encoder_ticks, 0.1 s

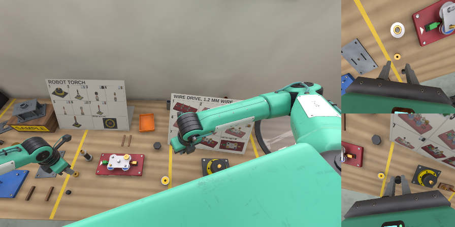R joints 58 47 -93 131 -127 84 -100, 368 -161 183, 5 0 -100, 11 -99 0, 17. L joints 72 59 -112 103 69 -57 0, 480 353 96, -1 1 -100, -80 -60 0, 41. Torso joints 832. Base. Head -18 53. Camera 125 -21 814, 57 -19 -80, -31 -95 0
2707,2581,987,3534,602,3005,911,17,2865,2717,773,3224,2834,1397,2044,41,832,0,0,2048,1843,2651

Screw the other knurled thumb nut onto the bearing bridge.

2706,2581,986,3534,600,3004,911,0,2816,2692,778,3170,2813,1434,2135,41,833,0,0,2048,1844,2651
